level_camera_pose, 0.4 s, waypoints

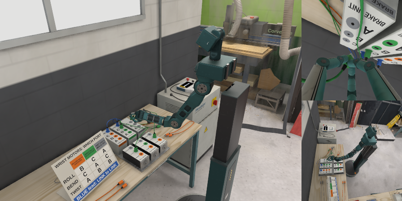R -171 1058 1619, -59 60 53, -70 -6 -71, 11, tips 0 -19 151, -3 -2 147, -16 10 152. Base. Camera 1252, -1 48 88, 100 2 0
R457764655441560553430494429011t500500500i500500500m500500500 B500500500

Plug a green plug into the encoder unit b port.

R452767650444570544444508417000t499522487i499498499m523477480
